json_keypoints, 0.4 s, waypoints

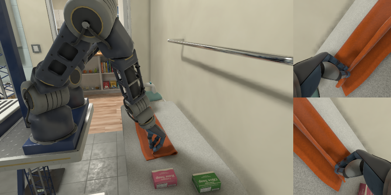R 578 -176 909, -20 -1 -98, 98 3 -20, 0, tips 12 32 105, 19 36 103, 3 42 107, -11 38 102. L 569 184 909, -20 -1 -98, -98 -3 21, 0, tips 12 -29 106, 17 -43 106, 4 -41 106, -11 -38 102. Camera 449 -755 1355, 16 92 -36, 98 -18 -1
{"right": {"points": [602.1, -174.9, 1026.8, 568.0, -175.8, 911.3, 587.6, -175.2, 907.2], "thumb": [12.5, 31.7, 104.8], "index": [19.0, 36.2, 103.4], "middle": [3.1, 41.9, 106.6], "ring": [-10.6, 37.8, 102.5]}, "left": {"points": [593.9, 185.0, 1026.0, 559.3, 184.0, 910.7, 579.3, 184.5, 906.5], "thumb": [12.2, -28.9, 105.6], "index": [16.5, -42.6, 105.5], "middle": [4.1, -41.4, 106.4], "ring": [-10.7, -38.4, 102.1]}}

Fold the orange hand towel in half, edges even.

{"right": {"points": [600.3, -176.1, 1024.6, 566.1, -177.1, 909.2, 585.7, -176.5, 905.1], "thumb": [13.6, 45.9, 99.6], "index": [16.9, 31.2, 101.2], "middle": [3.9, 34.7, 102.7], "ring": [-10.6, 37.7, 102.5]}, "left": {"points": [592.1, 184.7, 1024.2, 557.6, 183.9, 908.8, 577.2, 184.4, 904.7], "thumb": [13.8, -47.5, 99.5], "index": [16.3, -32.2, 101.8], "middle": [3.7, -35.7, 103.6]}}
